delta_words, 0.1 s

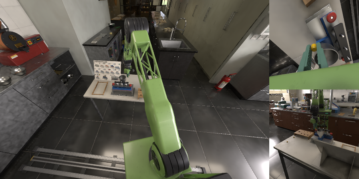R -82 719 920, 0 100 1, -35 1 -94, 16. Base. Camera 938, 0 72 69, 100 0 0

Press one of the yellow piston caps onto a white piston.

R left 44 up 12 near 25 tipaway 0 close 9 B500500500
